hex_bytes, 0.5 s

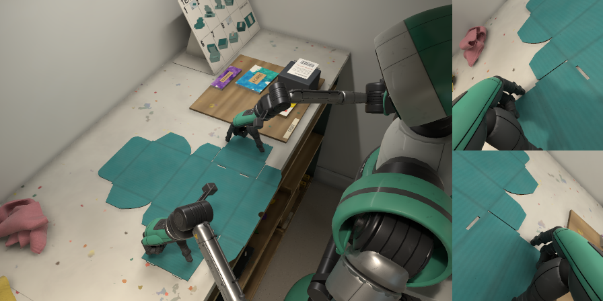R 79 891 948, 8 100 -4, -89 9 46, 72, tips 15 -12 123, 15 106 123, 6 43 74, -10 40 66, -22 39 59. L -120 890 564, 8 100 -6, 89 -10 -45, 72, tips 15 12 123, 16 -106 124, 6 -44 74, -10 -41 66, -21 -39 60. Base. Camera 906, 2 70 72, 100 -2 0

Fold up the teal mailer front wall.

8107FA7A380080080042380080080080C7FA8068008008008008008008008008008167F27308008008004318008008007F280F7FC800800800800800800800800800800800800
